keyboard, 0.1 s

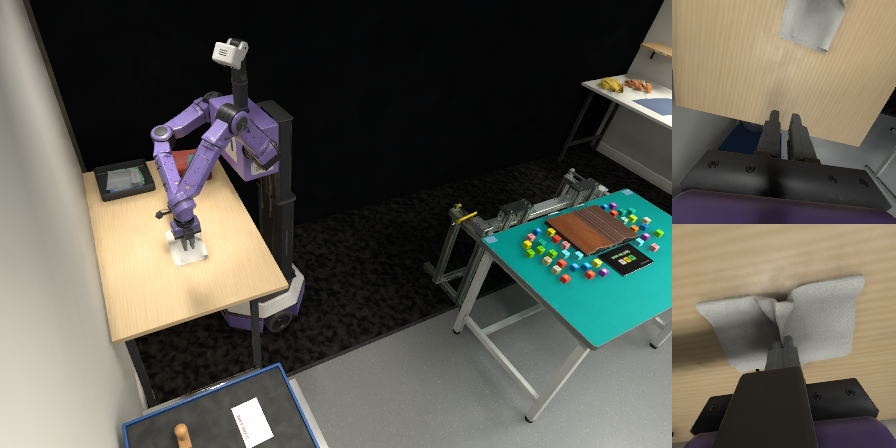R -546 1366 1445, 0 100 1, 43 1 -90, 3. L -452 1188 1208, -5 100 7, 85 0 53, 16. Base. Camera 2219, 5 65 76, 100 -8 0

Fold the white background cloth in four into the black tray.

R> r11 x3
